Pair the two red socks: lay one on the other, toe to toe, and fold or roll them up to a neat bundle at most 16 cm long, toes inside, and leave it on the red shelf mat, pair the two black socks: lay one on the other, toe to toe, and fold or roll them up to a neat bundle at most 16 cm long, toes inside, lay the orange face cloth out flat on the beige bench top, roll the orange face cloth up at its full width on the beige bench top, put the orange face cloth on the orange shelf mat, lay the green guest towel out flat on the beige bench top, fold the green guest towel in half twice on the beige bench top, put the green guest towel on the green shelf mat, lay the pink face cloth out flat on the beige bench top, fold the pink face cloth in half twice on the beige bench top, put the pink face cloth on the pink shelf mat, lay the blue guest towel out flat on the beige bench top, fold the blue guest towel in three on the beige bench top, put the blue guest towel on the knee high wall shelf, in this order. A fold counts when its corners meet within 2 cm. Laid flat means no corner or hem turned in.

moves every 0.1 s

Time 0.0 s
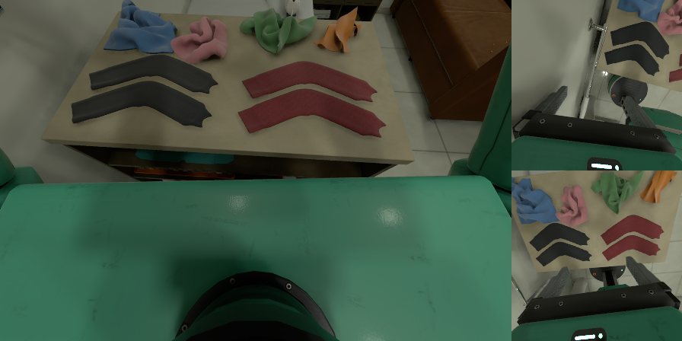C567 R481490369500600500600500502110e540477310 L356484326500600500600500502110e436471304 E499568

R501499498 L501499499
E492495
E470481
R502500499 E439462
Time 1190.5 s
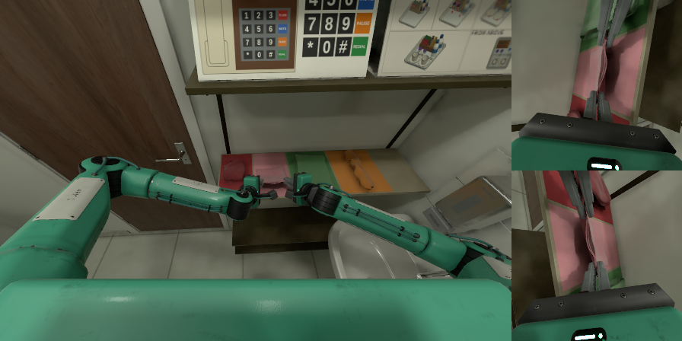C548 R528642360459552575497417556005e631614273 L503643359534552578503583444004e395589323 E500550

R500519487503500500500 L499519487504500500500e504517494
R500516489503500500500 L499517489503500500500
R500509493 L500509493
hold
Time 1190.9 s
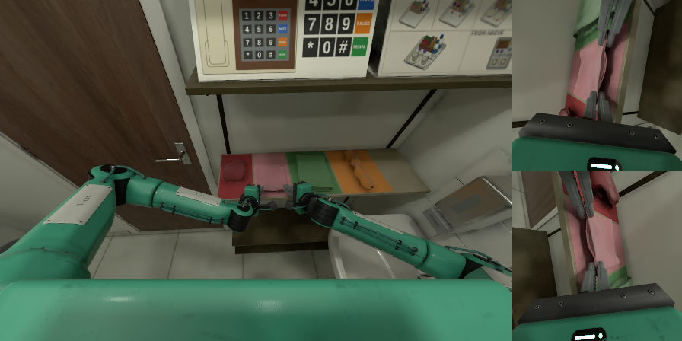C548 R529649356459549577497415553005e631618266 L503650355534549580503585447005e397595321 E500550

hold
hold
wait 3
R500498499
hold
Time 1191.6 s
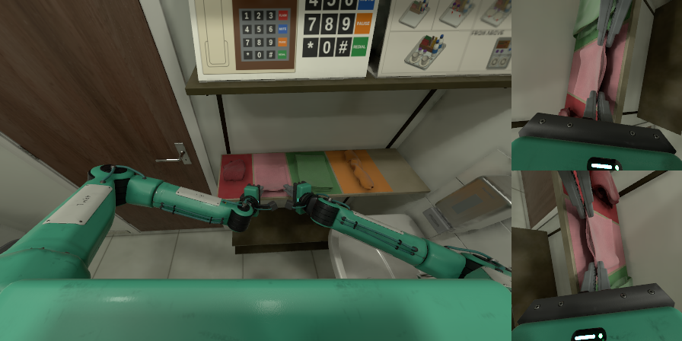C548 R529649356459549577497415553005e631617266 L503650355534549580503585447005e397595321 E500550

hold
hold
R499498500500500500515 L499499500500500500514
R499498500500500500510 L499497500500500500510
R499498501 L499496501
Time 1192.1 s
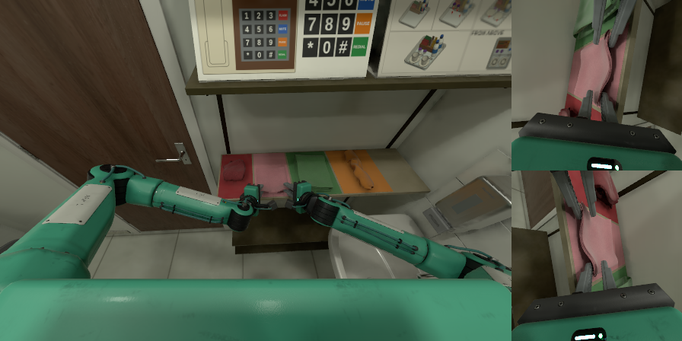C548 R529649356459549577497415553015e631617267 L503649355534549580503585447014e397595321 E500550

R499498501500500500507 L500497501500500500508
R499497501 L500497501
R499497499 L500496499501500500503
R499498494 L499497495
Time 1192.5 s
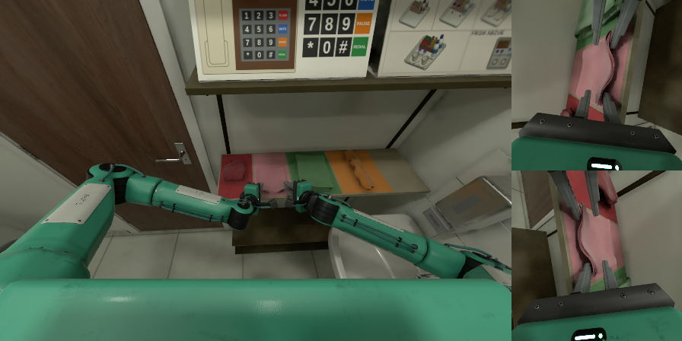C548 R528648357459549577497415553022e631617267 L503648356533549580503585447023e397594321 E500550

R500499489 L500498489500500500500
R500499487 L500499486
R500498486501500500504 L500498486500500500503
R500497481 L500497481
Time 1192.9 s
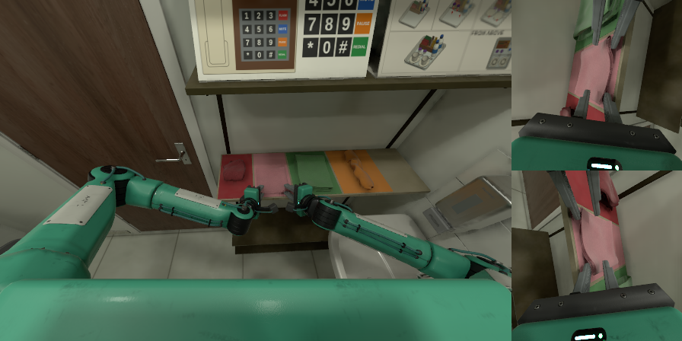C548 R529648353459549577497415553023e632617264 L503648352533549580502585447026e397596320 E500550

R501493476499500500500 L501494476e503502500
R501484478496500499500 L501485478496500500500
R500476483493500499504 L501476483493500500504
R499473487491500499500 L499474486491500499500
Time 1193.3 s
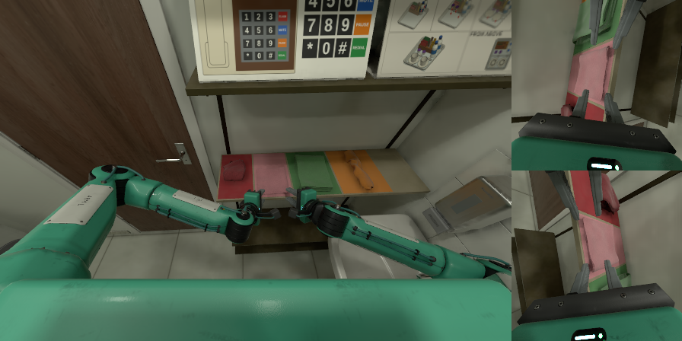C548 R529642344459553574497418557030e635614263 L504642343534553578502582443030e397595322 E500550

R499474488491500500500 L499475488491500499500
R499483491495500500500 L499484492
hold
hold
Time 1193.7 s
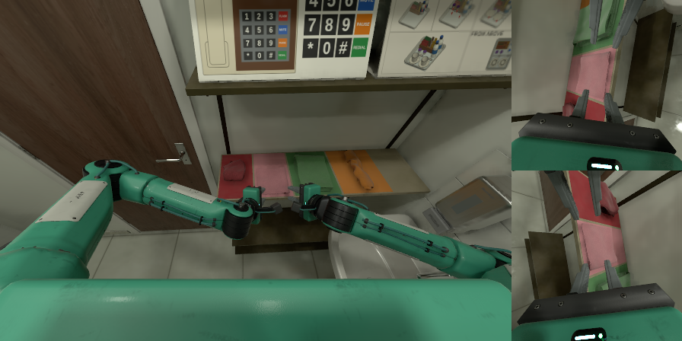C548 R529635340459559569497423564030e637610266 L504636339534559573503577436030e396592322 E500550

R499499499
R500498499499500499504 L496499499499500500504
R508495498495501498500 L482495497495498502500e485487499
R517492497492503496504 L466490495490497503504e472478495
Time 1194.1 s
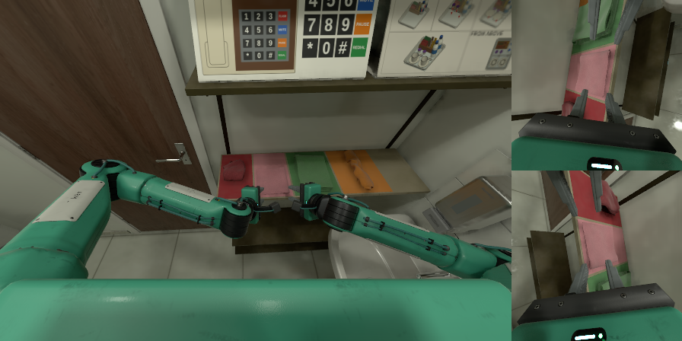C548 R531634340460562568496425566034e638608267 L501635339532562571503575434034e394590322 E500550

R521490495491504495500 L458488494488497504500e463475490
R521490494490503495504 L456489493488497504504e462475487
R521489495490503495500e510477507 L457489493489496504500e463474484
R521490496490504495504 L457489494489496504504e463474481
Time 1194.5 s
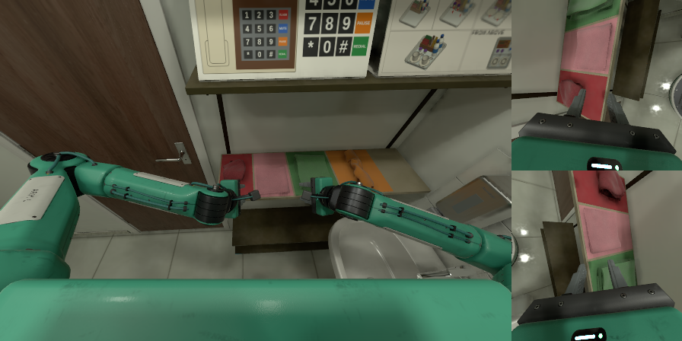C548 R540630339469574560495436577042e643599270 L483630336525575561502562422042e378579317 E500550

R522490495490504495500 L457488495488496504500e464473478
R521490495490503495504 L457490495488497504504e465474476
R521490495490503495500 L457489495488497504500e467475474
R520491496491503495500 L460490495489497503500e471478473
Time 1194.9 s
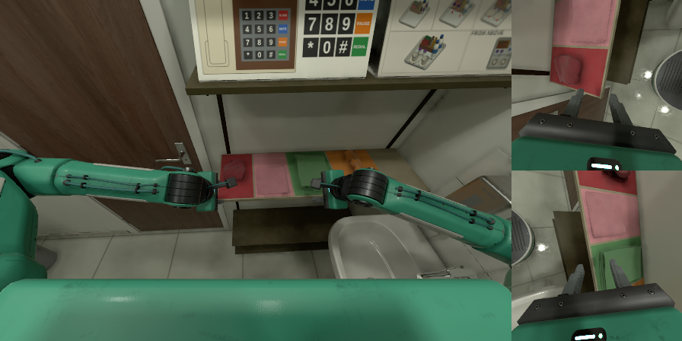C548 R550626337477584549495448586050e646591271 L465625335518586548503548412050e362567306 E500550

R512494497494502497500 L476493496493498502500
R504498498498501499500 L492498498
hold
hold
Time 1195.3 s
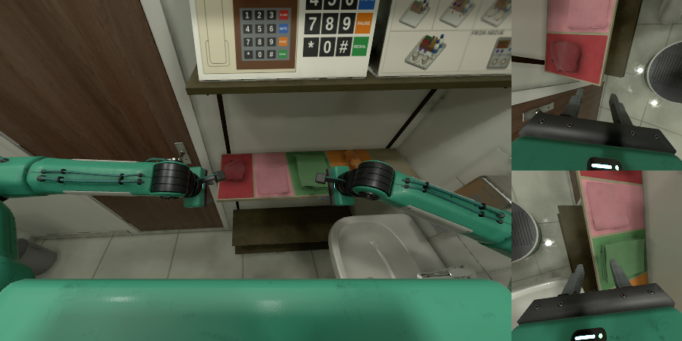C548 R553624336480587545495453588050e647589271 L458624334516589542504542409050e358564302 E500550

L500499499
hold
hold
R499500499 L499499499
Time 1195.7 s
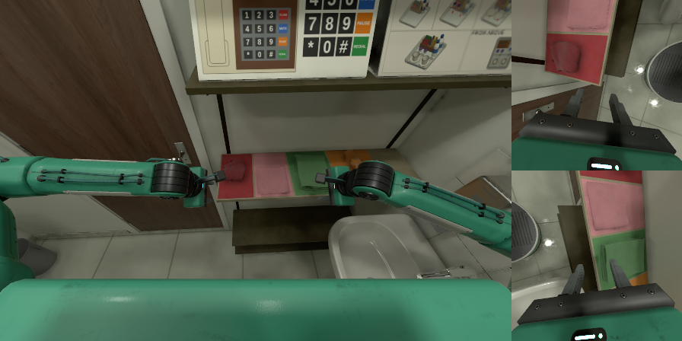C548 R553624336480587546495453588050e647589271 L458624334516589542504542409050e358564302 E500550

hold
hold
hold
B498500504
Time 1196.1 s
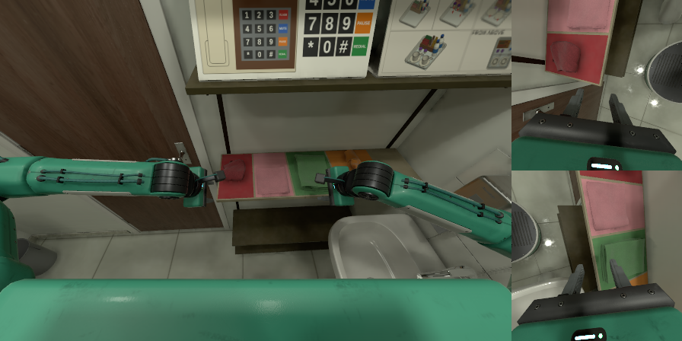C548 R553625336480587546496453588050e647589271 L458624334515589542504542410050e358564302 E500550

B490501516
B479503532
R498497495 B470504547
B462504558
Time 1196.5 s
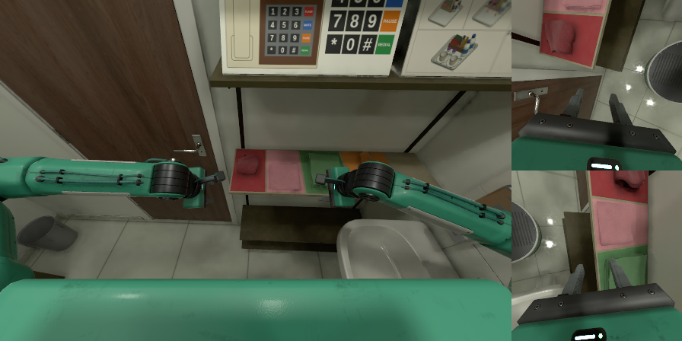C548 R553624335480587545496453588050e648589268 L458624333515589542504542409050e360564306 E500550

B458505565
B456505568
B458504566
B463503558
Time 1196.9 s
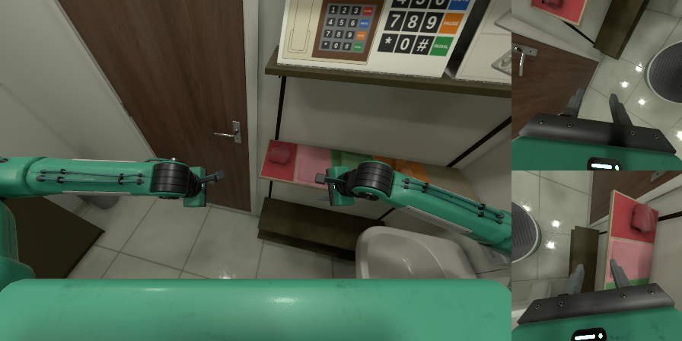C548 R553624337480587546495453588050e649589270 L458624334516589543504543410050e361564307 E500550

B471503546
B481503531
B491501515
B498500507
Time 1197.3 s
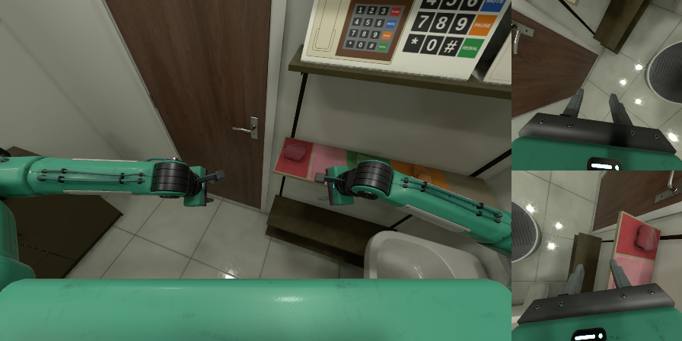C548 R553624337481587546495453588050e647589273 L458624335516589543504543410050e359564303 E500550

B500501510
B500502518
B499502526
B498503534
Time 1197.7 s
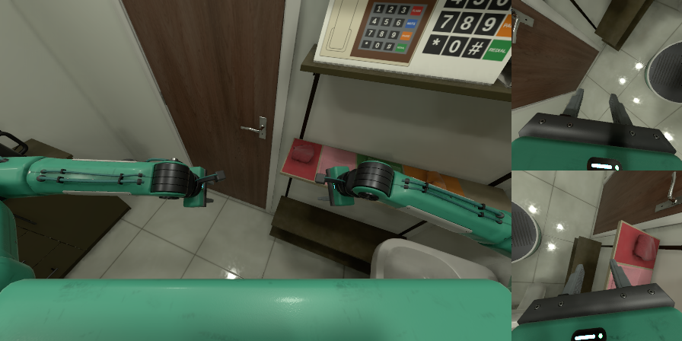C548 R553624336480587546496453588050e647589269 L458624334515589542504542409050e359564303 E500550

B498503542
B497503549
B497504555
B497505561
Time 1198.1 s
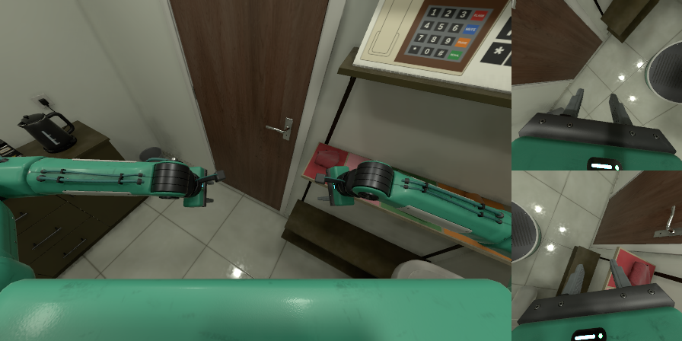C548 R553625336480587545496453588050e648589268 L458624334515589542504542409050e360564305 E500550

L499499498 B497505567
B496505572
B496505576
B496506579
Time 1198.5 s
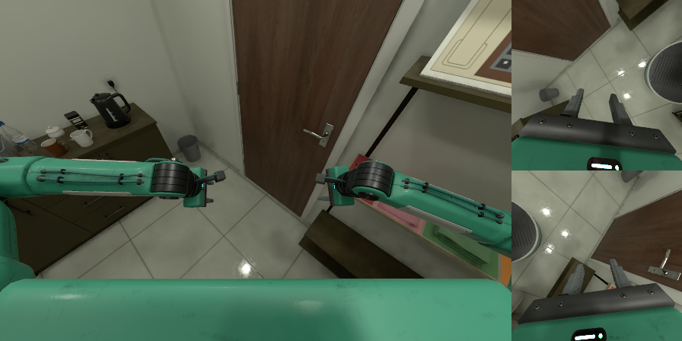C548 R553624336480587546495453588050e649589267 L458624334516589542504542410050e361564306 E500550

B495506581
B495506582
B496506583
B496506583
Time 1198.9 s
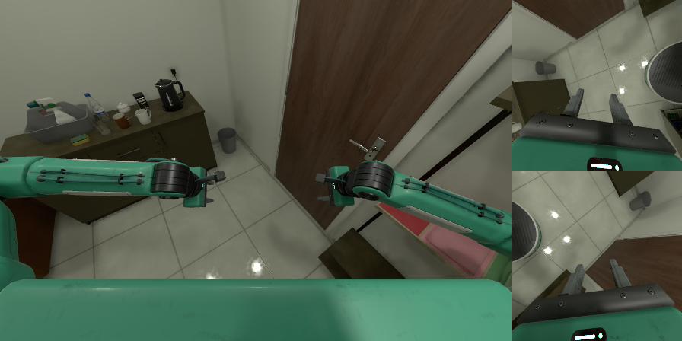C548 R553624336480587546495453588050e649589267 L458624334516589542504542410050e361564306 E500550

B495506582
B495506580
B496505578
B496505575
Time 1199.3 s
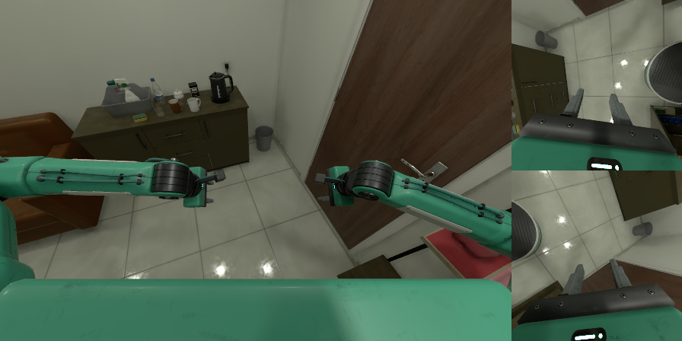C548 R553624336480587546495453588050e649589267 L458624334516589542504542410050e361564306 E500550

B496505570
B497505565
B497504560
B497504553
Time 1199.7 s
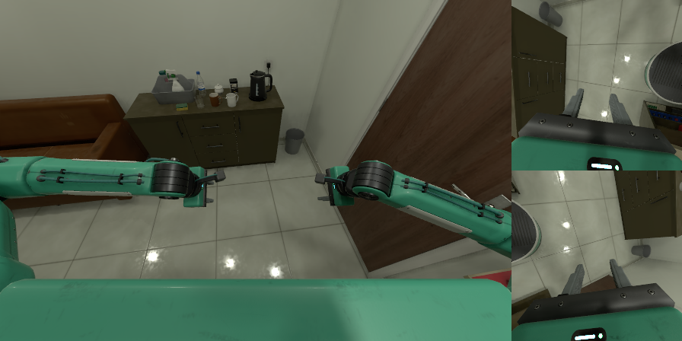C548 R553624336480587545495453588050e647589271 L458624334516589542504542410050e358564302 E500550

B497504546
B498503540
B498502533
B499502524
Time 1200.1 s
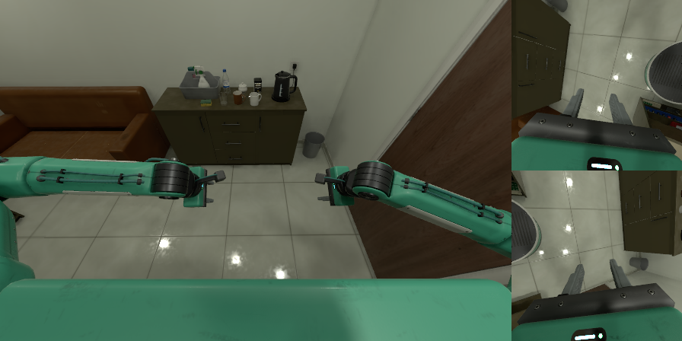C548 R553624336480587545495453588050e648589270 L458624334516589542504542410050e359564303 E500550

B500501516
B500500508
B500500504
B500501506
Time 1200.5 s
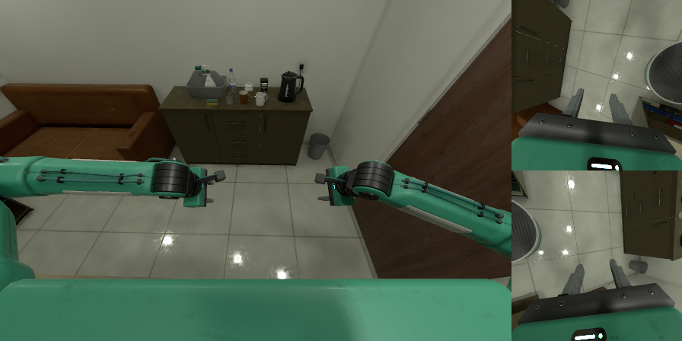C548 R553624336480587546496453588050e647589271 L458624334515589542504542410050e358564302 E500550

B500501513
B500501520
B500501526
B500502532
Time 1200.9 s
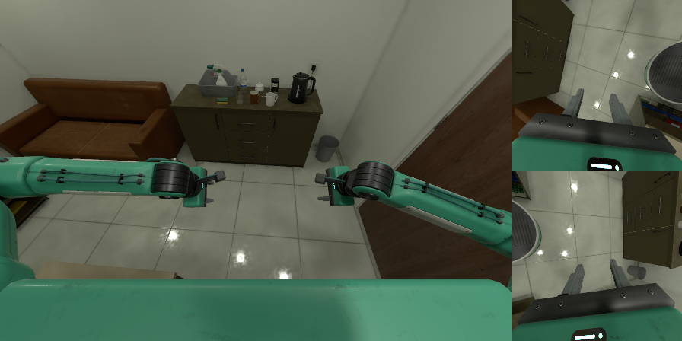C548 R553624336480587546495453588050e648589269 L458624334515589542504542410050e359564303 E500550

B500502538
B501502544
B501502550
B500503555
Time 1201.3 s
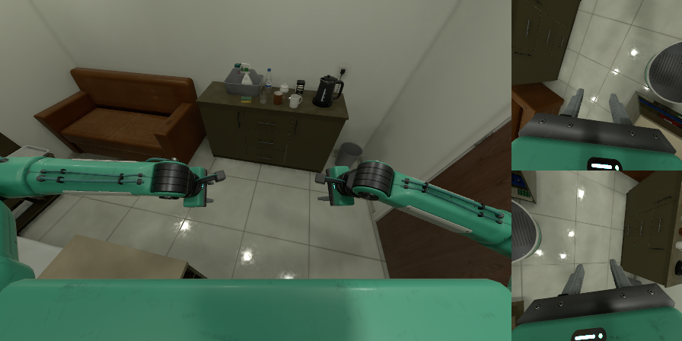C548 R553625336480587545496453588050e648589268 L458624334515589542504542410050e360564305 E500550

B500503560
B501503565
B501503569
B500504572
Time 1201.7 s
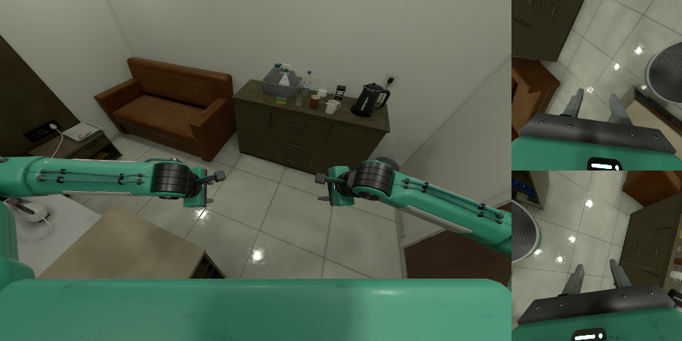C548 R553624336480587545495453588050e648589267 L458624334515589542504542410050e360564305 E500550

B500504576
B501504579
B501504581
B500505582
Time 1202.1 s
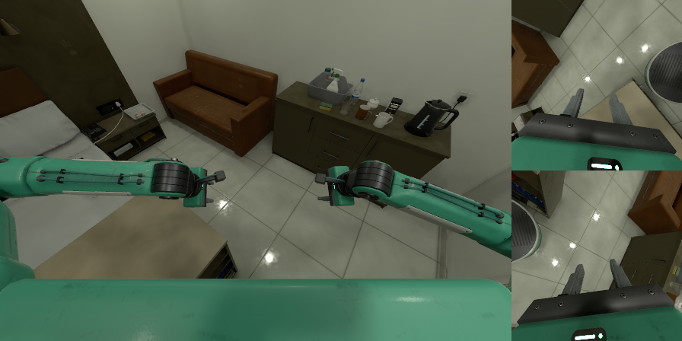C548 R553624336480587545495453588050e649589266 L458624334516589542504542409050e361564306 E500550

B500505584
B501504585
B501504585
B500504585
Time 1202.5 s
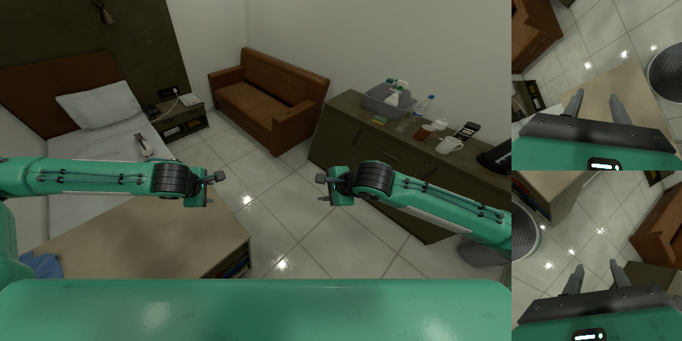C548 R553624336480587545495453588050e649589266 L458624334516589542504542410050e361564306 E500550

B500504585
B501504584
B501504581
B500504579
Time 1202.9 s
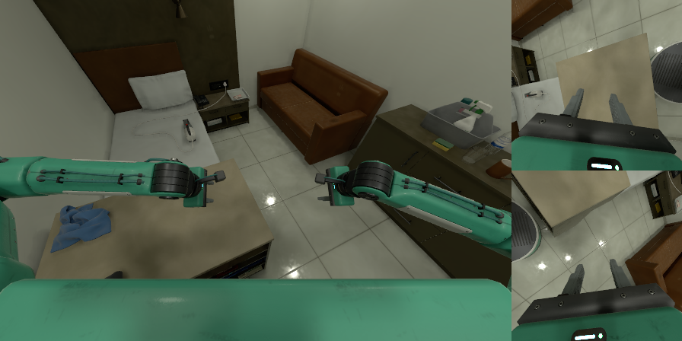C548 R553624336480587545495453588050e647589271 L458624334516589542504542410050e358564302 E500550

B500504577
B501504574
B501504570
B501504567
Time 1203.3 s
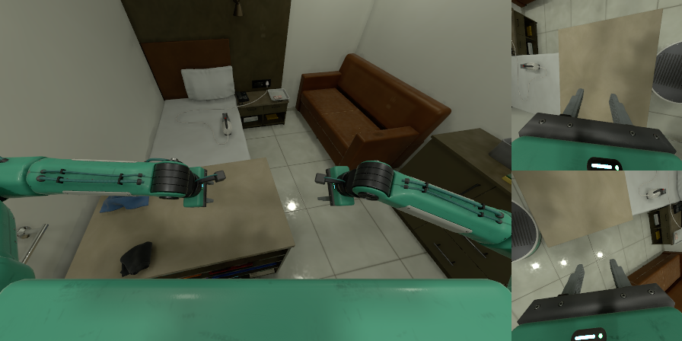C548 R553624336480587545495453588050e648589267 L458624334516589542504542410050e360564305 E500550

B500503562
B500503557
B500502552
B501502547
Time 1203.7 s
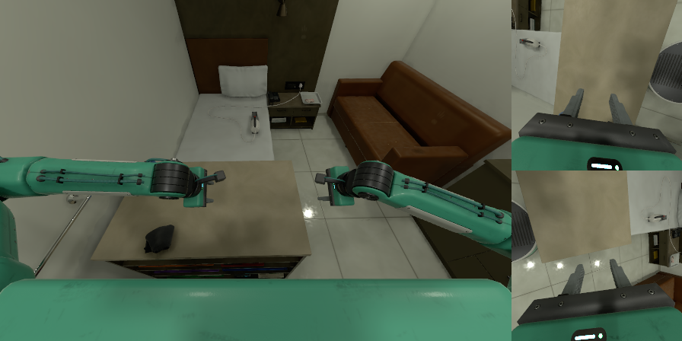C548 R553624336480587546495453588050e648589268 L458624334516589542504542410050e360564304 E500550

B501502542
B500502536
B500502529
B500501523
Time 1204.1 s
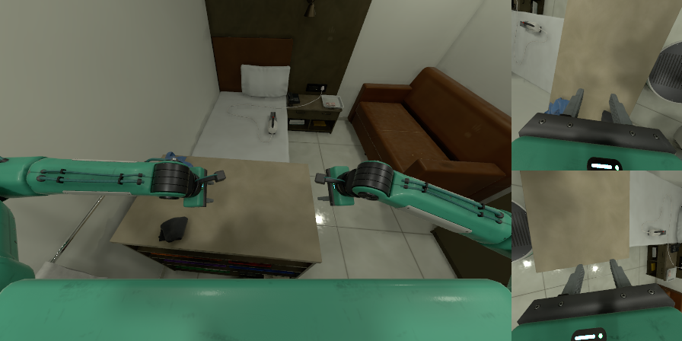C548 R553624336480587545495453588050e648589270 L458624334516589542504542410050e359564303 E500550

B500501516
B500500510
hold
hold
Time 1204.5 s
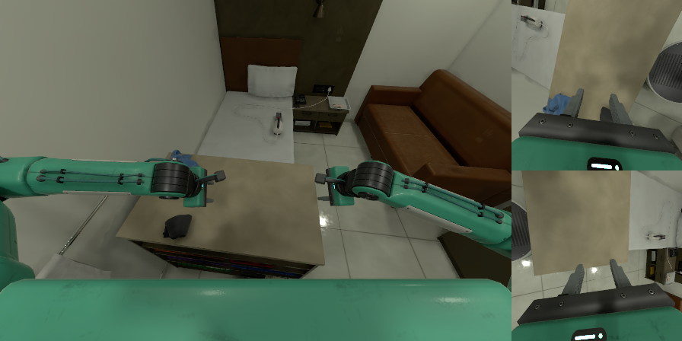C548 R553624336480587546495453588050e647589271 L458624334516589542504542410050e358564302 E500550

hold
hold
hold
L499500499
R500504499e499505501 L500504499e500505500
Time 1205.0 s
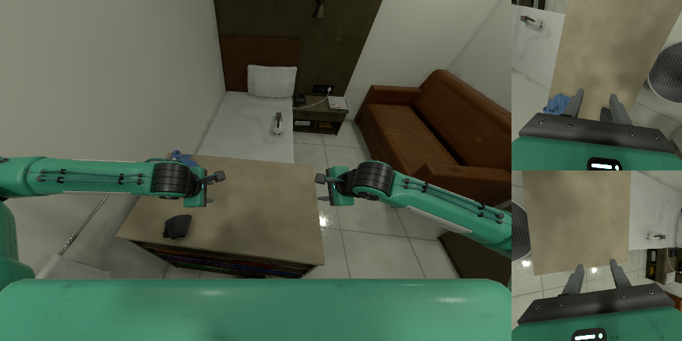C548 R553624336480587546495453588050e647589271 L458624334516589543504542410050e358564302 E500550

R500511499e499512501 L500510499e500511501
R500518499e499519501 L500517499e500518501
R500522499e499523501 L500523499e500523500
R499526499e499524500 L500526499e500525500
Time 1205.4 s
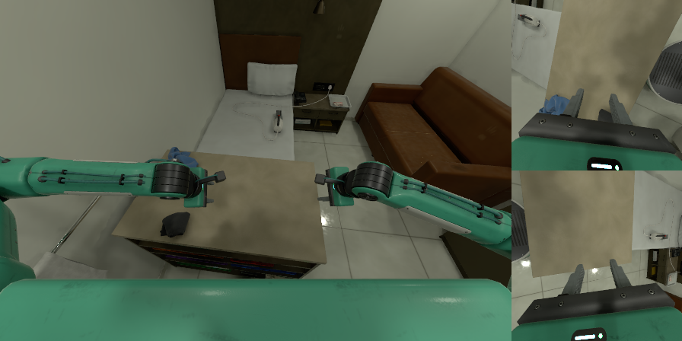C548 R553625336480587545495453588050e647588271 L458625334516589542504542410050e358563302 E500550

R499523499e499522500 L500523499e500523500
R500519499e499520500 L499520498e500520500
R500517498e500519501 L499518498e500518500
R500519498e500521501 L500519499e500519501
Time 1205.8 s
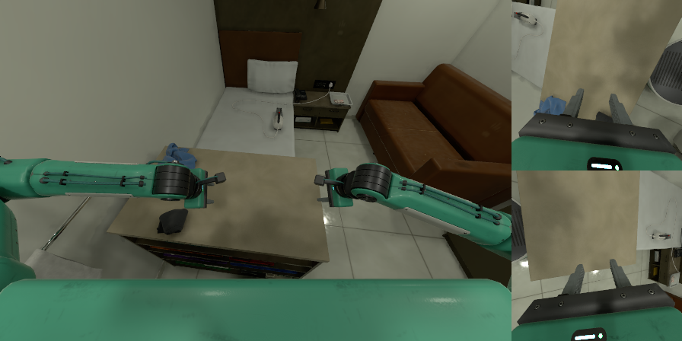C548 R553626336480587546495453588050e647588271 L458626334516589543504542410050e358564302 E500550

R500520499e499522501 L500520499e501521501
R500519500e499521501 L500519499e500521500
R500518499e499520501 L500518499e500520500
R499518498e499520502 L500518498e500519500
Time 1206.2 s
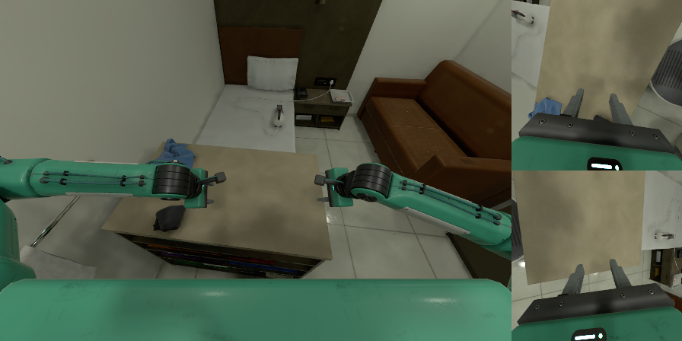C548 R553626336480587546495453588050e647588271 L458626334516589542504542410050e358564302 E500550

R499514499e499519503 L500514498e500517501
R500507499e499513503 L500507499e500511500
hold
hold
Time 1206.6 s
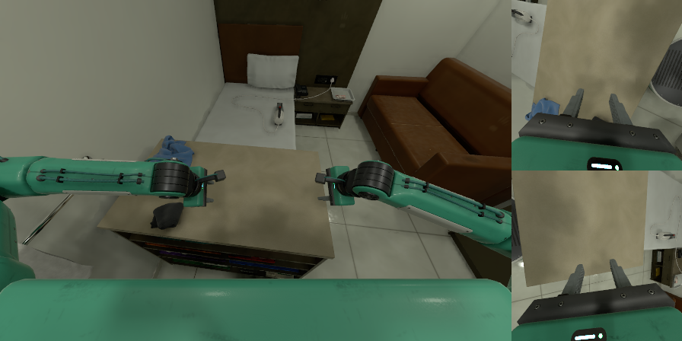C548 R553624336480587546495453588050e647589271 L458623334516589542504542409050e358564302 E500550

hold
hold
L498501501500499500500
L492502506500493497500
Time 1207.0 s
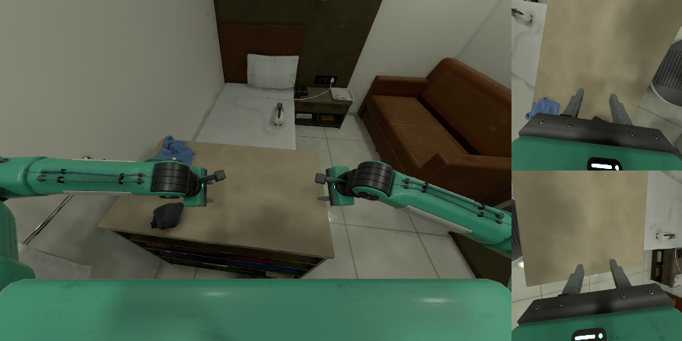C548 R553624336480587546495453588050e647589271 L458624334515589542504542410050e358564302 E500550

L485504512501487494500
L481505515501484493500
R499499499 L481505516501483492500
L481505517501483492500
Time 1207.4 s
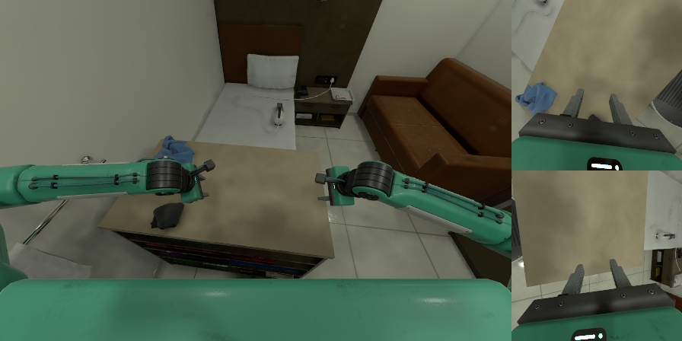C548 R553624336480587546495453588050e647589271 L450626342514587547532541415050e353566295 E500550

L481505517501483493500
L481505517501483493500
L482504517501484493500
L482504517501484493500
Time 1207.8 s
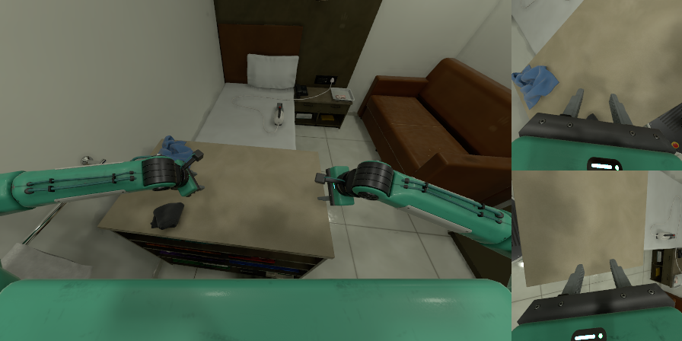C548 R553624336480587546495453588050e647589271 L442629350511585551556537426050e350568290 E500550

L481504516501483493500e494500492
L481504516501483492500
L482504517501484492500
L482505517501484493500
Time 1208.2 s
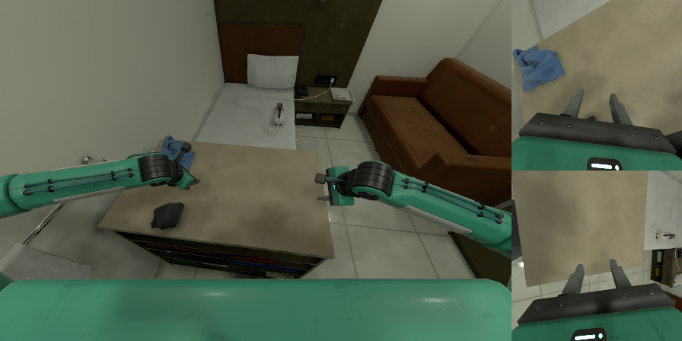C548 R553624336480587546495453588050e647589271 L434631357508584554577530443050e348569286 E500550

L481504517501483493500
L481505517501483493500
L482505517501484493500
L482504516501484493500
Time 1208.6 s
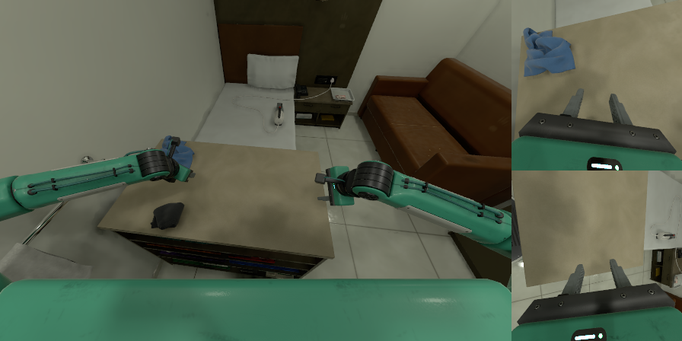C548 R553624336480587546495453588050e647589271 L426633365503583556591521465050e348571285 E500550

L482504516501483493500
L482504516501483492500
L482504516501484492500e501501502
L481504516501484493500
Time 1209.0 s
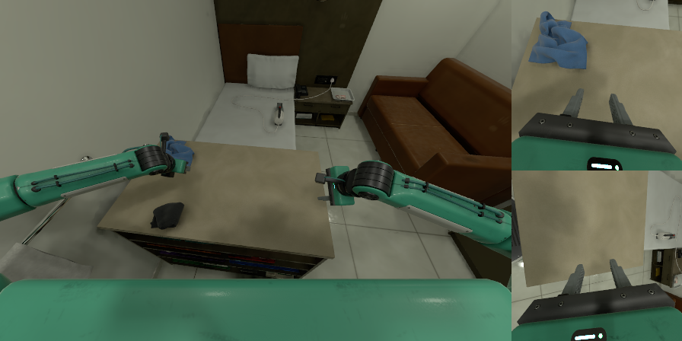C548 R553624336480587545495453588050e647589271 L418635373498582557599511489050e348572284 E500550

L481504516501483493500
L482504516501483493500
L483504515501485493500
L489502509500491496500
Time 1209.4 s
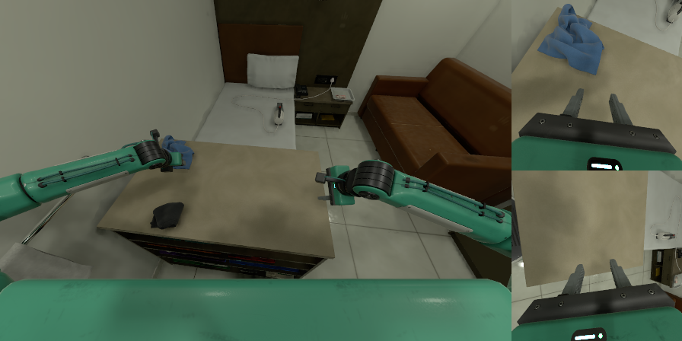C548 R553624336480587546495453588050e647589271 L410637380493582557599500512050e348573285 E500550

hold
L500499499
L500499499501500500500
L500499499
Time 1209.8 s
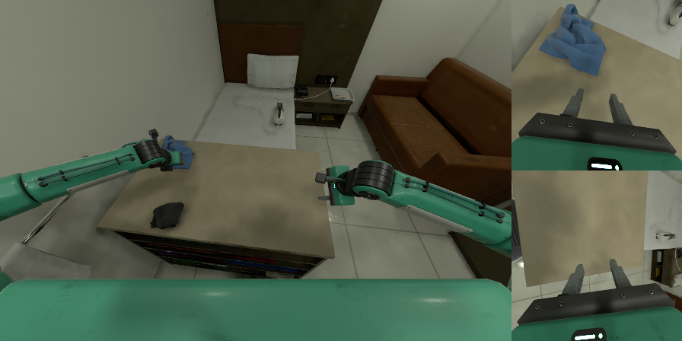C548 R553624336480587546495453588050e647589271 L410637380493582557599500513050e348574285 E500550

hold
hold
hold
L494512510500503500503
L488526522500507500500
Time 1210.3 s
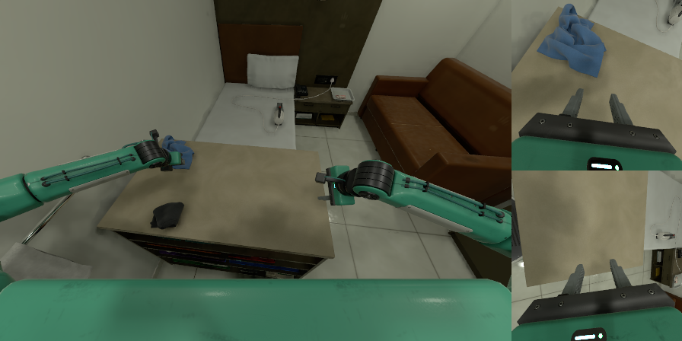C548 R553624336480587546495453588050e647589272 L408641383494582557599500510053e349574286 E500550

L484532527500509500497
L484531528500509500494
L484530527500509500500e510507513
L485530526501509500500e512507515
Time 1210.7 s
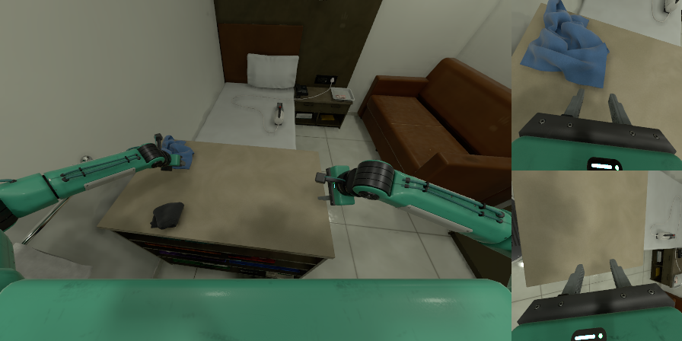C548 R553624336480587546495453588050e647589271 L402655395502582557600500497047e352578289 E500550

L485530527501509500500
L486530525500508500500
L492521518500505500500
L498513509501502500503
